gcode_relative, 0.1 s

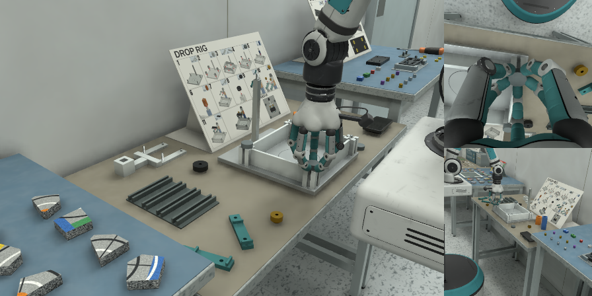R 356 -93 75, 0 0 -100, 72 70 0, 23, tips 0 -21 145, 19 -6 145, 11 16 146, -12 15 145, -19 -7 145. Base. Camera 36 642 471, 56 -71 -42, -79 -62 0

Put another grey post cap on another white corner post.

G91 G1 X-0.7 Y0.4 Z-3.5 A0.0 B0.0 C0.0 S8.5
M100 (index) 0.3 -1.5 0.2
